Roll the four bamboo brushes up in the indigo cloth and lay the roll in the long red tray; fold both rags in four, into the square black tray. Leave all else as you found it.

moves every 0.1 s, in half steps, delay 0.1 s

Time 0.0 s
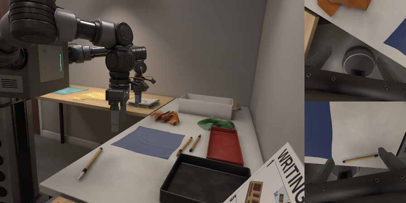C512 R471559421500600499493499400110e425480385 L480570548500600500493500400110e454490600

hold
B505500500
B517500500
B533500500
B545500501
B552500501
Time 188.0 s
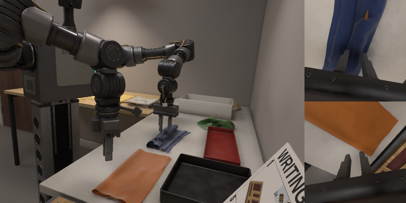C512 R467574393500600499539499408022e418480369 L517584484500600500407500538030e540487533

L515472502
L521484512
L527490525
L534494544
L542494558
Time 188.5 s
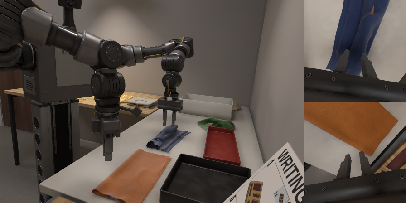C512 R467574392500600499539499408022e417480369 L523579489500600500407500538030e541485542

L546494570
L550492579
L552494585
L552496585e482504592
L545498581
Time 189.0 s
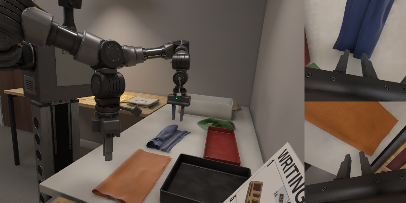C512 R467574393500600499539499408022e417480369 L537578509500600500407500538030e538487566

L540498573
L532498559
L527500544
L515500525
hold
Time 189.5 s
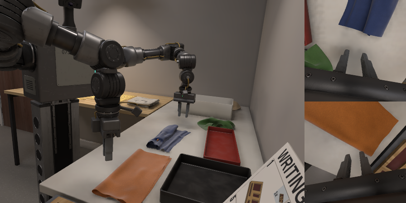C512 R467574393500600499539499408022e418480369 L544577523500600500407500538030e534490580

hold
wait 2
L500500500
R497500498 L500500496500502500500 B500500501
L501500494 B500500503
R495500497500502500500 L500500493 B500500506
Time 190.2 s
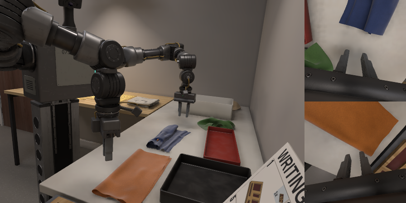C512 R467574392500600499539499408022e418480368 L545577523500600500408500538030e534489579

R493500496 L501500491 B500500510
R491498495500502500500 L502500489500502500500 B500500512
R488500493500504500500 L502500485500504500500 B500500514
R483500490500504500500 L502498478500504500500 B500500516
R479500485500506500500 L503498472500506500500 B500500518
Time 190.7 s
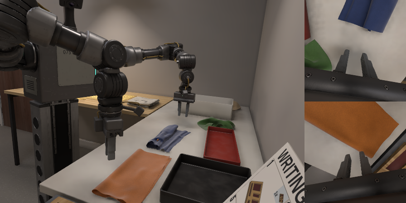C512 R469574394500600499541499409022e421480368 L544577526500600500407500536030e532489582

R477500484500506500500 L504500467500506500500 B500500520
R474500482500506500500 L506500464500506500500 B500500522
R472500481500508500500 L508500460500508500500 B500500523
R468498479500508500500 L507500457500508500500e514488457 B500500523
R466500475500508500500 L505498454500508500500 B500500523
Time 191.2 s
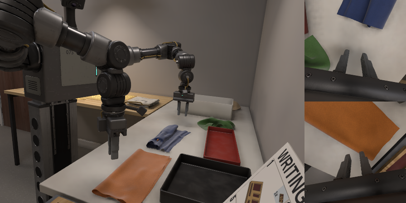C512 R471574395500600499542499409022e425481365 L544577529500600501406500535030e529487583

R464500474500508500500 L506498452500510500500 B500500523
R463500476500510500500 L507500450500510500500 B500500524
R465500477500510500500 L507500450498510499500 B500500524
R465500477499510502500 L507500453498508499500 B500500523
R466498475499510502500e467494480 L507500453500508500500 B500500521
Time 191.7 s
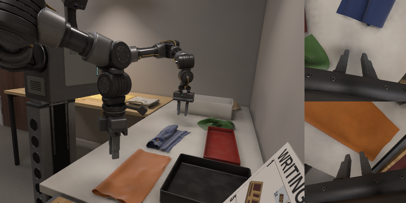C512 R472575396500600499543499410022e428481362 L544577529500600500406500534030e526486583

R466500475500508500500e464496478 L506500452500510500500 B500500520
R467500478502508501500e466498479 L505498454500510500500 B500500519
R468500479502508501500 L505498456500508500500 B500500517
R472498481500508500500 L507500462500506500500 B500500515
R474500482500506500500 L506500466500506500500 B500500512
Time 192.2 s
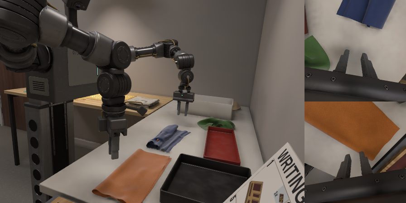C512 R471574395500600499542499409022e429481359 L544577528500600501406500535030e524485581

R477500484500506500500 L504500470500506500500 B500500510
R480500486500506500500 L503500472500506500500 B500500508
R484500488 L502500478 B500500505
R486500492500502500500 L501500482498504499500
R490500494500502500500 L501500487
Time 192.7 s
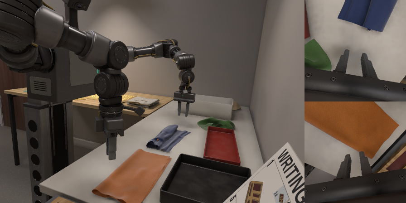C512 R469574394500600499541499409022e428481356 L544577525500600501407499536030e524485578

R491500495 L502498489
R495500497500502500500 L502498492e501494487
R497500498 L500500496500502500500e500492493
hold
L499500502
